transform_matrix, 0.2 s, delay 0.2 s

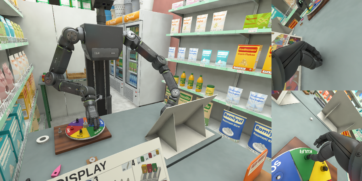R 403 -171 88, 0 0 -100, 100 -1 0, 31, tips 12 17 105, 20 62 106, 5 61 106, -8 34 54, -19 34 47. L 431 328 17, 0 0 -100, -17 98 0, 8, tips 12 -27 104, 20 -47 105, 5 -48 106, -8 -33 55, -18 -33 50. Base. Camera 1103 -332 540, -81 49 -32, 51 86 3
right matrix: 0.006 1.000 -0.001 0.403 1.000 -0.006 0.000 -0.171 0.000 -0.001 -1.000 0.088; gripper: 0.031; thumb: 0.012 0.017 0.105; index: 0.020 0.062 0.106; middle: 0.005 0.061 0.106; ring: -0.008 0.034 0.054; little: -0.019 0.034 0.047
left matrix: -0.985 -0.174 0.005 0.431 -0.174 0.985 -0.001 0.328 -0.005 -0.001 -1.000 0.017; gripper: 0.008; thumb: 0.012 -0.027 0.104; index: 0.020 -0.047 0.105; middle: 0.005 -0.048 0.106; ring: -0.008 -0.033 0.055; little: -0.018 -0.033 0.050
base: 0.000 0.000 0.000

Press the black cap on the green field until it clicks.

right matrix: 0.006 1.000 0.001 0.406 1.000 -0.006 0.001 -0.169 0.001 0.001 -1.000 0.071; gripper: 0.032; ring: -0.009 0.034 0.056; little: -0.018 0.034 0.048
left matrix: -0.985 -0.174 0.004 0.430 -0.174 0.985 -0.001 0.328 -0.004 -0.002 -1.000 0.025; gripper: 0.000; thumb: 0.013 -0.036 0.103; index: 0.020 -0.042 0.104; middle: 0.005 -0.047 0.104; ring: -0.008 -0.033 0.052; little: -0.018 -0.033 0.046
